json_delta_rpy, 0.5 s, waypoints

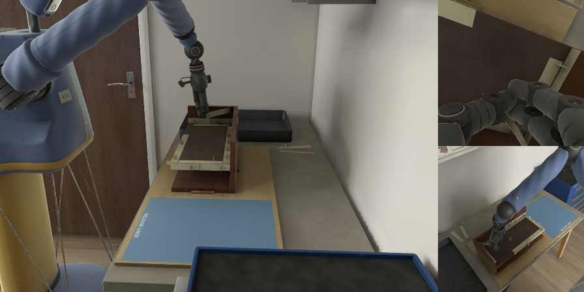R 639 184 197, 12 10 -99, -29 96 6, 0, tips 0 -5 176, 15 6 176, -15 5 178. Base. Camera 815 -1462 649, -6 94 -34, 100 7 0

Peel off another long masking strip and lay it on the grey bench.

{"arm": {"position": {"x": -0.9, "y": 0.0, "z": 0.1}, "thumb": {"thumb_x": 0.0, "thumb_y": 8.2, "thumb_z": -3.9}, "index": {"index_x": 0.0, "index_y": -4.3, "index_z": -2.0}, "middle": {"middle_x": 0.0, "middle_y": -8.8, "middle_z": -4.4}}, "base": {"forward": -0.1, "left": 0.0, "turn_left": 0.0}}
